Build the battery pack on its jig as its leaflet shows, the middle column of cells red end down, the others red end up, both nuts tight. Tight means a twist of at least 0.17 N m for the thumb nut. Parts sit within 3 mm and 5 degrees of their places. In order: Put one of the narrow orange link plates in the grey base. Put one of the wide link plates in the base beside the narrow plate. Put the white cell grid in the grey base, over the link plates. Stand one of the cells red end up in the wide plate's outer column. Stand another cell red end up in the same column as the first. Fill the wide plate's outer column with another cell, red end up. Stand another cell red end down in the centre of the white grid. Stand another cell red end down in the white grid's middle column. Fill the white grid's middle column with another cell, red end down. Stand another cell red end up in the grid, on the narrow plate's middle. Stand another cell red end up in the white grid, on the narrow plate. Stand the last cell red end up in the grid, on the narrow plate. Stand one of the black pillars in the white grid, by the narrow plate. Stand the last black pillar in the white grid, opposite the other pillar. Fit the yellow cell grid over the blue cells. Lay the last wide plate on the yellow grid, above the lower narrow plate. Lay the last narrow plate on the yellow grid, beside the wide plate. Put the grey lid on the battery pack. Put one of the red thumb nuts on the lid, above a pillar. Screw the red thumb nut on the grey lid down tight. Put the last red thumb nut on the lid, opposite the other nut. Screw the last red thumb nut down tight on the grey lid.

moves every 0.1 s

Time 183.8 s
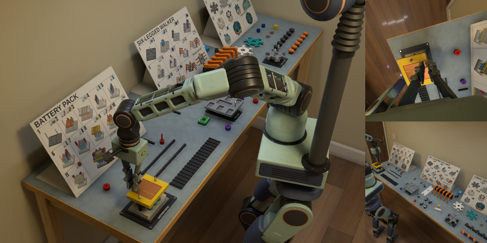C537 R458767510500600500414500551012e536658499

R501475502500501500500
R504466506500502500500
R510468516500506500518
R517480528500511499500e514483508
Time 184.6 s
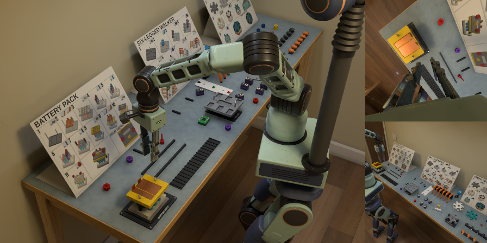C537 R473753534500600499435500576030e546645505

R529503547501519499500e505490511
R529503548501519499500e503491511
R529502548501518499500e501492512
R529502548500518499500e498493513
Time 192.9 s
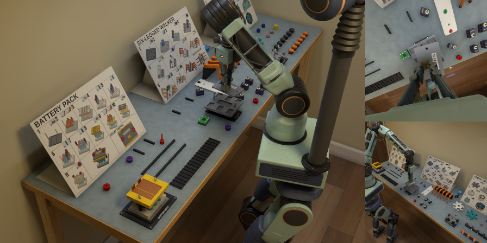C537 R541757637500600501563500577016e524645564

R474499450499482500500e514485454
R474499451499482500500e516487455
R473499450499481500500e518489456
R474499451499481500500e520491459
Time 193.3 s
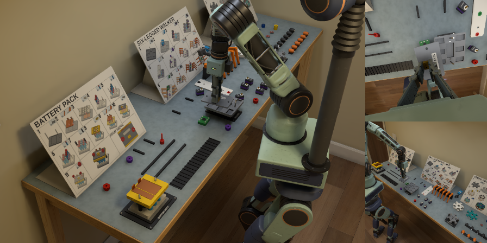C537 R529756615500600501539499592016e532639544

R474499451499481500500e522493461
R474499450499481500500e523494463
R474498450499481500500e523496466
R474498451499482500500
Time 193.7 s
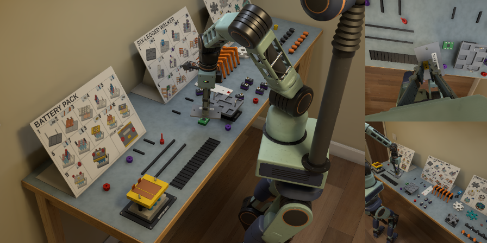C537 R518756594500600501511499599016e541637527

R473499450499482500500
R473499450499481500500e522500476
R474498450499481500500e519501478
R474498451499481500500e517502481
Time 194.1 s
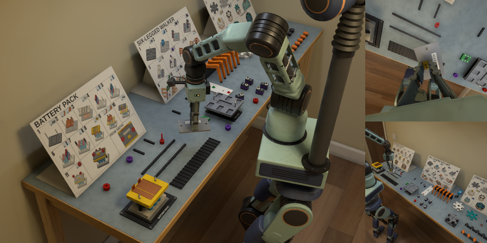C537 R507755572501600501483499599016e551637515

R473499451499481501500e515502484
R473499451499481501500e512503486
R474499451499482500500e510503488
R474499451499482500500e507505489
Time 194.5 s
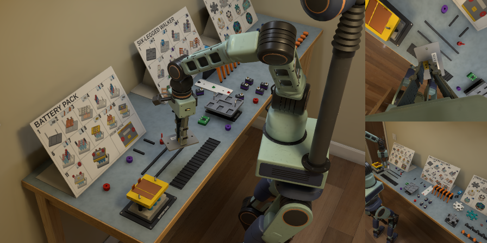C537 R496755551501600501456500590016e556639507

R473498451499481501500e504506489
R473498450499481501500e501506489
R474499451500481500500e499508489
R474499451500481500500e496510490
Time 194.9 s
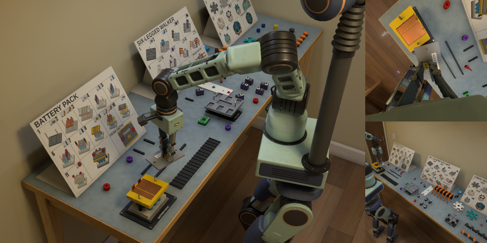C537 R484754529501600501432500573016e557643502

R474499452499482501500e494511490
R475500454498483501500e492511490
R479506461499485501500
R484513471499489500500
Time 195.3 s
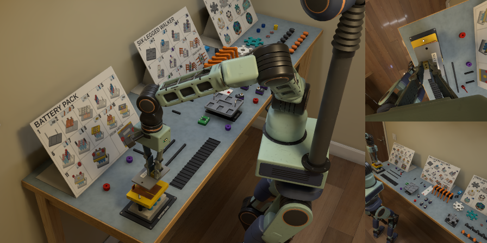C537 R475756510500600501416500555016e554648497

R491514484499494501500
R496512494499498501500
R499507499
hold
